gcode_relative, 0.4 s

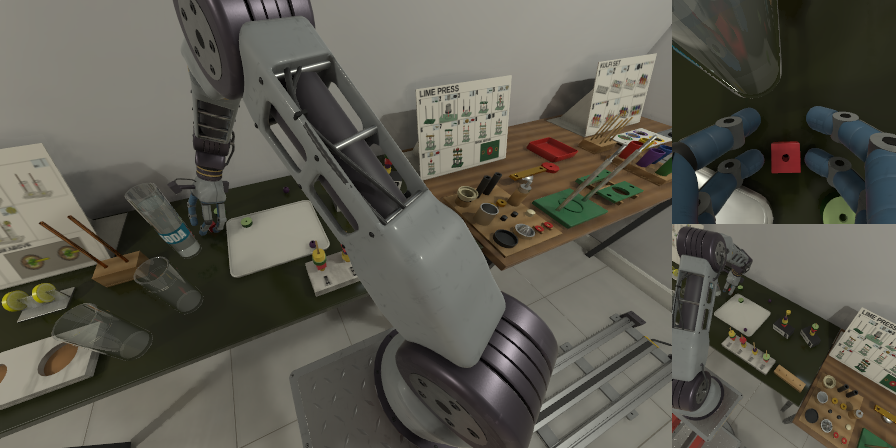R 847 361 29, -21 42 -88, 90 44 0, 34, tips 18 -25 147, 18 25 147, -18 24 146, -18 -25 147. Base. Head -21 48. Camera 305 162 519, 62 -24 -75, -36 -93 0

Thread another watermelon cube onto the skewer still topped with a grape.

G91 G1 X0.1 Y0.6 Z-3.7 A0.0 B0.0 C0.0 S32.3
M100 (thumb) 0.0 2.0 0.0
M100 (index) 0.0 -1.5 0.0
M100 (middle) 0.0 -1.6 0.0
